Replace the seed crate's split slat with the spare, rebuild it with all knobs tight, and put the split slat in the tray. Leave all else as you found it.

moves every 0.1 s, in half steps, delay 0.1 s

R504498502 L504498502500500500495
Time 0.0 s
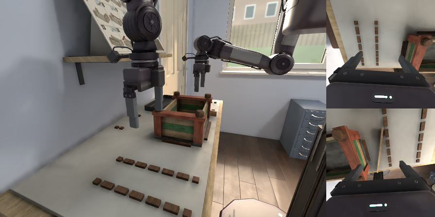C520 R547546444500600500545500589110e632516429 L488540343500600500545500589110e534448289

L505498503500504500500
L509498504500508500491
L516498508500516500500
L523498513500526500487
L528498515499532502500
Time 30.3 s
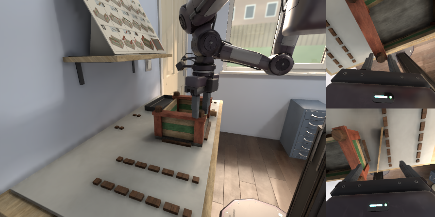C520 R547546444500600500545500589110e632516429 L529550366500600501580500560041e533463294

L502498501500560500500
L502500501500560500500
L504500502502562501500
L504498502502560501500
L504498500499560502500
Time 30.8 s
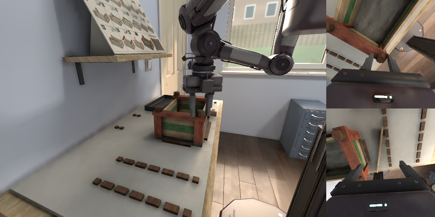C520 R547546444500600500545500589110e632516429 L529550366500600502600500506041e533463294

L504498500499560502500
L504498502500560500500
L502498501500560500500
L502498501500562500500
L504498502500562500500
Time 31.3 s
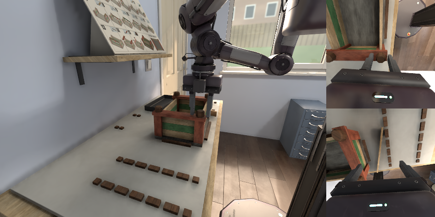C520 R547546444500600500545500589110e632516429 L530550366500600501587500450041e533462294

L504498502500560500500
L504498502499560502500
L504498500499560502500
L504500500500560500500
L503500499500560500500
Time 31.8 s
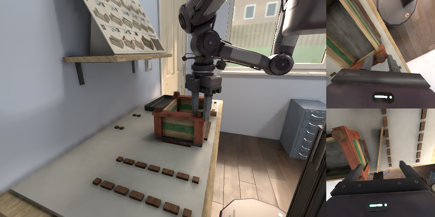C520 R547546444500600500545500589110e632516429 L530550365501600501545500410041e533462295

L502498501500560500500
L502498501500560500500
L502498501500560500500
L502498501502560501500
L504498502502560501500
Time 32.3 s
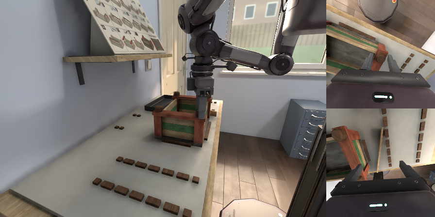C520 R547546444500600500545500589110e632516429 L529550365501600500488500401041e532461295

L504498500500546500500
L504498502500522500500
hold
hold
L503498499
hold
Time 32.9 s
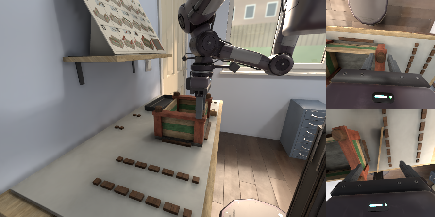C520 R547546444500600500545500589110e632516429 L529550365501600500462501408041e532461295

hold
hold
L504500502499500502497
hold
hold
hold
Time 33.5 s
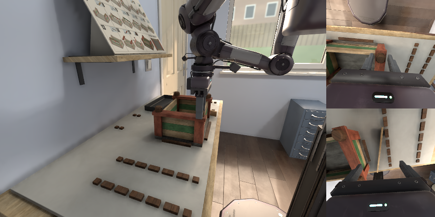C520 R547546444500600500545500589110e632516429 L530550365501600500462500408041e532461295

L502498501500500500497
L502498501500500500497
L502498501500500500497
L502498501500500500497
L502498501500500500497
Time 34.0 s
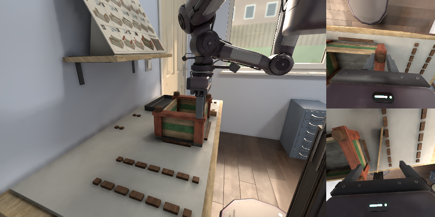C520 R547546444500600500545500589110e632516429 L529550365501600500462501408034e532461295

L504498500500500500497
L504498500500500500497
L504498502500500500497
L502498501500500500497
L502498501500500500497
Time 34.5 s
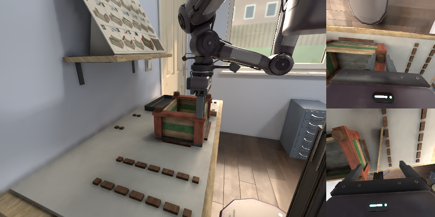C520 R547546444500600500545500589110e632516429 L529550365501600500462501408027e532461295

hold
L502498501500500500497
L502498501499500502497
L502498501499500502497
hold
hold
L502498501500500500497
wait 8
L504498502
hold
hold
L504498502500484500500
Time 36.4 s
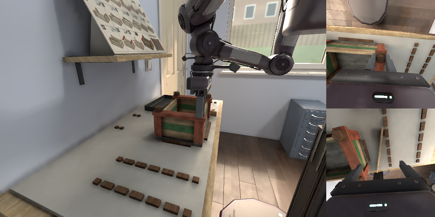C520 R547546444500600500545500589110e631516429 L529550365501600500462500408026e532461295

L504498502500456500500
L504498502500438500500
L504498502500432500500
L504498502500432500500
L504498502500432500500
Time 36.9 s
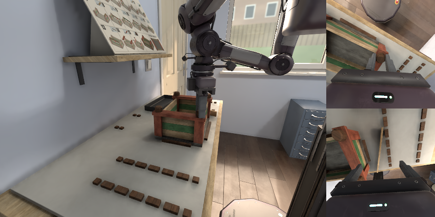C520 R547546444500600500545500589110e632516429 L530550365501600500509500400026e533462295

L504498502500432500500
L504498502500432500500
L504498502500432500500
L504498502500432500500
L504498502500432500500
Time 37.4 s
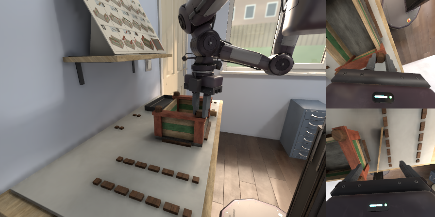C520 R547546444500600500545500589110e632516429 L530550365500600501568500426026e534463294

L504498502500432500500
L504498502500448500500
L504498502500476500500
hold
hold
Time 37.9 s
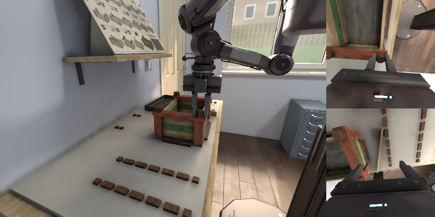C520 R547546444500600500545500589110e632516429 L530550366500600501592500462026e534464294

L504498502500500500500
hold
L504496502
Le497492503
L504498502e499500502
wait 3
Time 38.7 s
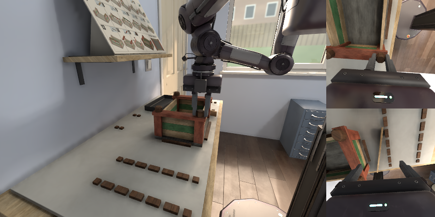C520 R547546444500600500545500589110e632516429 L530550366500600501592500462026e534464294

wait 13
L504498500500500500515
hold
hold
hold
hold
L502498501
hold
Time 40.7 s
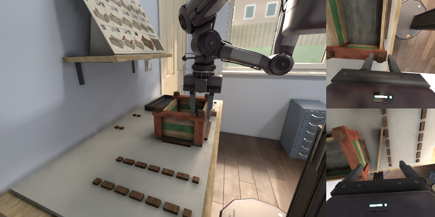C520 R547546444500600500545500589110e632516429 L530550366500600501592500462041e534464294

hold
hold
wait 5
L502498501500500500497
hold
hold
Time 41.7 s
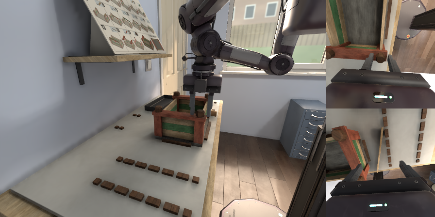C520 R547546444500600500545500589110e632516429 L530550366500600501592500462041e534464294

L504500500499500502497
hold
L504498502500500500497
hold
L502498501500500500497
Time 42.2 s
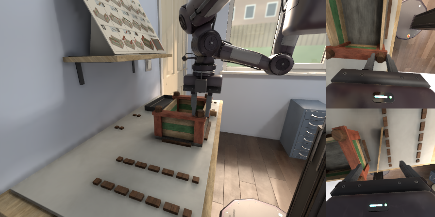C520 R547546444500600500545500589110e632516429 L530550366500600501592500462032e534464294

hold
L503498499500500500497
hold
L504498502500500500497
hold
L504498502500500500497
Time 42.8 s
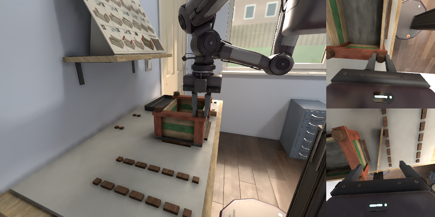C520 R547546444500600500545500589110e632516429 L530550366500600501592500462027e534464294

L504498502500500500497
L504498502500500500497
hold
hold
L504498502500500500497
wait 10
L504498500500498500500
L504498500500486500500
L504498500500474500500
L502498501500470500500
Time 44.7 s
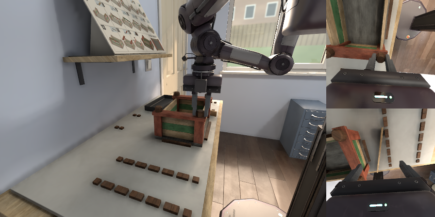C520 R547546444500600500545500589110e632516429 L530550366500600501594500466026e534464294

L502498501500470500500
L502498501500470500500
L504498502500470500500
L504498502500470500500
L504498500500470500500
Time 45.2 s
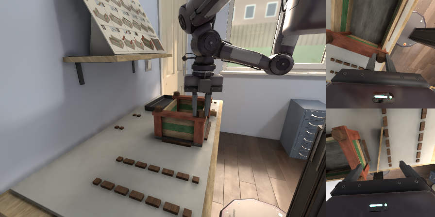C520 R547546444500600500545500589110e632516429 L530550366500600501600500494026e534465294

L504498500500470500500
L504498500500470500500
L504498500500470500500
L504498500500470500500
L502498501501470498500
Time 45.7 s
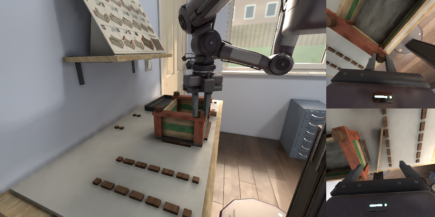C520 R547546444500600500545500589110e632516429 L529550366500600501597500523026e535466294

L502498501501470498500
L502498501500470500500
L502498501500470500500
L502498501500470500500
L502498501500472500500
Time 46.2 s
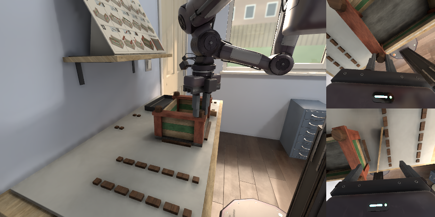C520 R547546444500600500545500589110e632516429 L529550366500600501587499550026e535466294

L504498502500484500500
hold
hold
L504498502500496500500
L502498501500478500500
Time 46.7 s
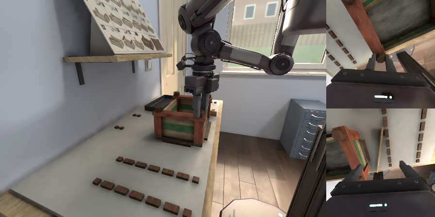C520 R547546444500600500545500589110e632516429 L529550366500600501579499561026e535467294

L503498499500462500500
L503498499501456498500
L504498502501454498500
L504498502500454500500
L504498502500460500500
